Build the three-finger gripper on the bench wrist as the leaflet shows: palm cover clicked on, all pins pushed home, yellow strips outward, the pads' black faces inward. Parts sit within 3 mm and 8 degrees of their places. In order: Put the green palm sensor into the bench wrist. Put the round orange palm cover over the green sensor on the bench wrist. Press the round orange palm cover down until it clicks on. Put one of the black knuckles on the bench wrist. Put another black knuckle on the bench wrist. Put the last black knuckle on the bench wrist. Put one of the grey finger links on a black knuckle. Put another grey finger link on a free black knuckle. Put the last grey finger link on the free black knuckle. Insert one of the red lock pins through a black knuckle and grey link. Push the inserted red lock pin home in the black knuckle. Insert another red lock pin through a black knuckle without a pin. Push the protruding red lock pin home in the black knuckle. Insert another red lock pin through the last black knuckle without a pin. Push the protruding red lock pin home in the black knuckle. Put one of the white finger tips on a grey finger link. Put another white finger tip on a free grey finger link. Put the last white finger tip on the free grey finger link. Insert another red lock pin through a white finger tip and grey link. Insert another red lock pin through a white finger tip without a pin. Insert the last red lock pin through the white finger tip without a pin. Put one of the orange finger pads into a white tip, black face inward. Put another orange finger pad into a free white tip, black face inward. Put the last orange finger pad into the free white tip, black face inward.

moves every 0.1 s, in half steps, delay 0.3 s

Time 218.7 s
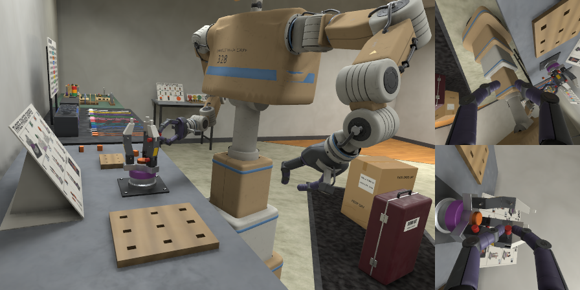C514 R454560509446508416500400490010t500488647i500514647e502529618 L550559406472572563406466497025t500521646i500480647e589472403

Ri500506499
Ri500503500
Rt500499500
R505498502
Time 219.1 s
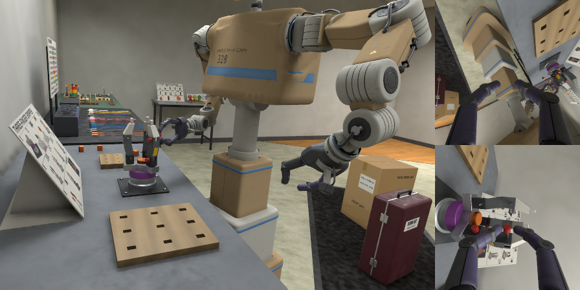C514 R454560509446508416500400490022t500481646i500519647e502529618 L550559406472572563406466497025t500521646i500480647e589472403

R513498501t500501500
R520494501
R522488500
R515480500
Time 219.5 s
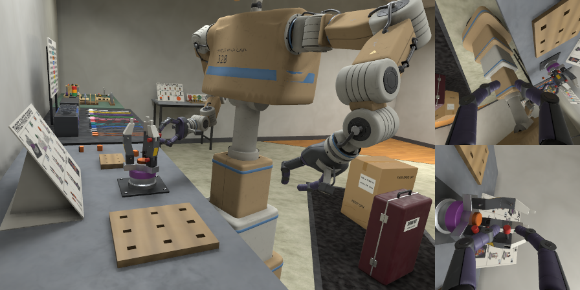C514 R455560509446508416500400490026t500478646i500521647e502528618 L550559406472572563406466497025t500521646i500480647e589472403

R506472500
R496476501
R487488505
R481496505
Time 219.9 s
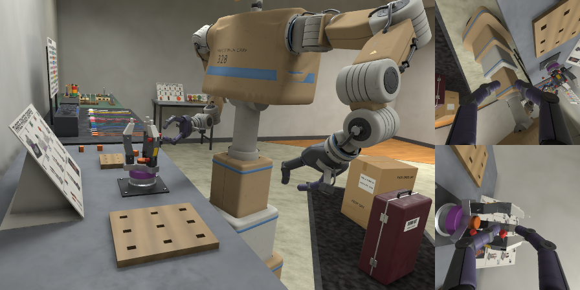C514 R459557508446508416500400490026t500479646i500521647e505528618 L550559406472572563406466497025t500521646i500480647e589472403

R480498504
R480498504
R480498504
R483498505
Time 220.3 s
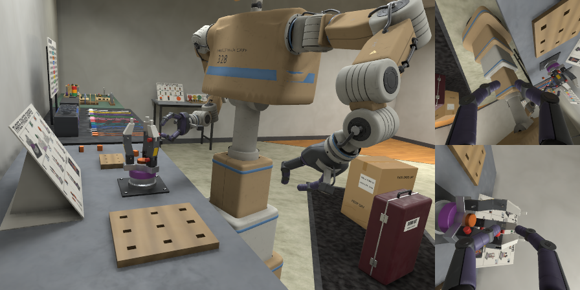C514 R456555508446508416500400490026t500479646i500521647e504527619 L550559406472572563406466497025t500521646i500480647e589472403

R485498506
R491498506
hold
R503498503
